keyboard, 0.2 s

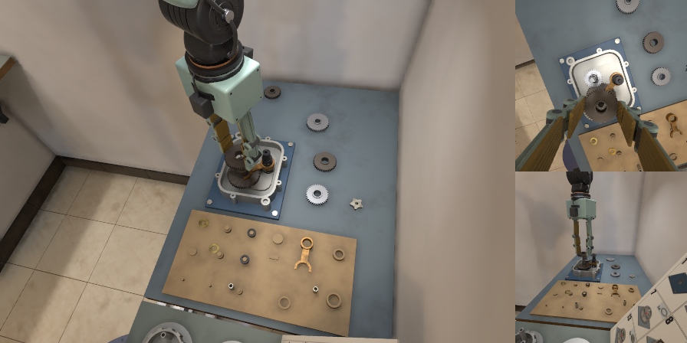R -100 592 429, 0 100 0, 76 0 -65, 63. Camera 733, -8 84 53, 100 10 0

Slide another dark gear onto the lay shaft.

> f10 x9
